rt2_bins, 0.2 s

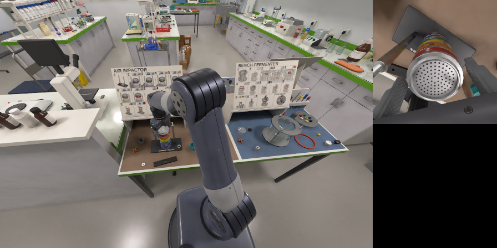R 482 232 174, 0 0 -100, 76 -65 0, 86. Base. Head -6 49. Camera 19 146 751, 65 -7 -75, -11 -99 0

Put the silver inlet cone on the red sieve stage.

0 128 127 149 128 128 128 56 128 128 128 128 128
